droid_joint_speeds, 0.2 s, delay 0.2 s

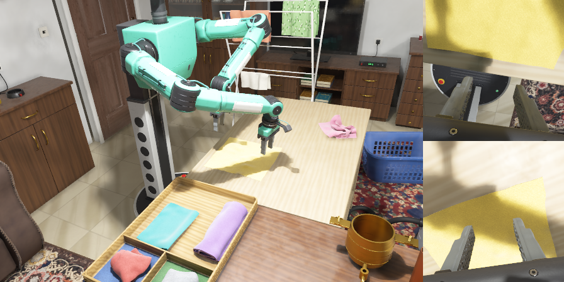R joints 82 26 -103 77 -89 75 -120, 653 -147 886, -9 1 -100, -17 -99 1, 50. L joints 99 -2 -118 104 99 -59 100, 396 -101 928, -11 0 -99, 1 -100 0, 54. Torso joints 708. Base. Camera 1076 -1330 1668, -44 74 -51, 88 47 -7

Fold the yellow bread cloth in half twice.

[0.00, -0.12, 0.02, -0.07, 0.02, 0.05, -0.17, 0.51, 0.00, 0.00, 0.00, 0.00, 0.00, 0.00, 0.00, 0.51, 0.000, 0.000, 0.000, 0.00]
